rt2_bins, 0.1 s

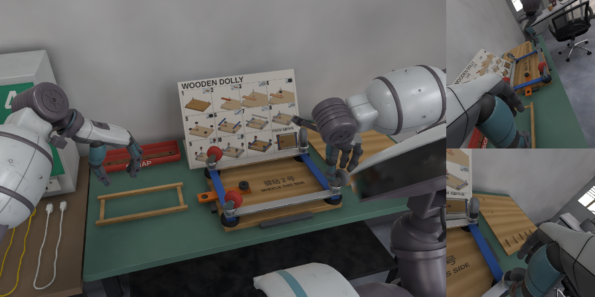R 616 -164 129, 0 -2 -100, 50 -87 2, 51, tips 21 22 153, 30 93 155, 5 93 155. L 658 432 214, 0 0 -100, -34 94 0, 42, tips 21 -27 153, 29 -90 155, 5 -89 155. Base. Camera -89 341 771, 80 -19 -57, -25 -97 -3

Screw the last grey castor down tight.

0 134 128 128 129 128 132 104 128 126 128 128 130 128 128 131 128 128 128 128 128 128 128 165 128 128 128 128 128 128 128 128 128 128 128 128
